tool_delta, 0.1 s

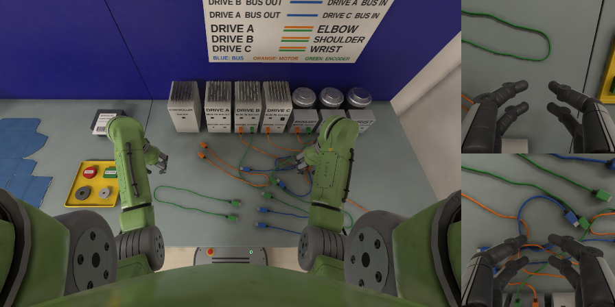R 296 702 313, 0 100 2, -100 0 0, 29, tips 19 -23 146, 18 22 146, -18 23 147, -18 -23 147. L -284 704 316, 0 100 2, -100 0 0, 28, tips 18 22 147, 18 -22 147, -18 -22 147, -18 22 147. Base. Head 0 62. Camera 1648, 0 88 47, 100 0 0

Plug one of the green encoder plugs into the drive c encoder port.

R499497501500500500501t500500500i500500500m500500500r500500500 L499497499500500500499i500500500m500500500r500500500
